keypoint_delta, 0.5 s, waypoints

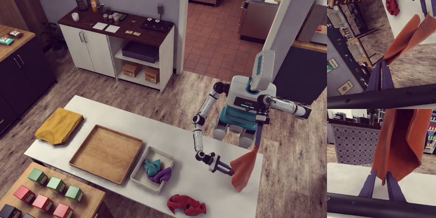R 496 1598 713, 89 26 -38, -40 0 -92, 30. L 538 1142 681, -15 64 -75, 46 72 52, 4. Base. Camera 1721, 0 77 64, 100 1 0

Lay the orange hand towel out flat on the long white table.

R500500500490500476510500524 L500500500498497498502503503 B500500500
